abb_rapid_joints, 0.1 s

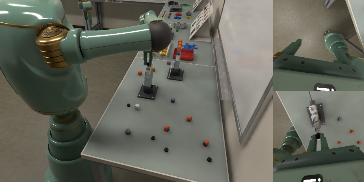R joints 103 26 -102 100 -115 96 -7, 461 -91 222, 1 -1 -100, 77 -64 1, 14. L joints -33 80 59 128 151 -142 87, 292 438 304, 0 0 -100, 0 -100 0, 110. Torso joints 366. Base. Camera 45 -850 711, 33 72 -61, 91 -42 0
T_ROB_R: MoveAbsJ [103.1,25.9,-102.3,99.9,-114.7,96.3,-6.7], vmax, fine, tool0;
T_ROB_R: g_MoveTo 13.8;
T_ROB_L: MoveAbsJ [-33.4,79.6,58.5,128.3,151.1,-142.1,86.9], vmax, fine, tool0;
T_ROB_L: g_MoveTo 110.0;
Set_torso [366.5];
Set_base [0.0,0.0,0.0];

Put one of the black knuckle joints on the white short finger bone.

T_ROB_R: MoveAbsJ [100.9,25.6,-103.1,99.6,-116.1,94.4,-5.5], vmax, fine, tool0;
T_ROB_R: g_MoveTo 0.3;
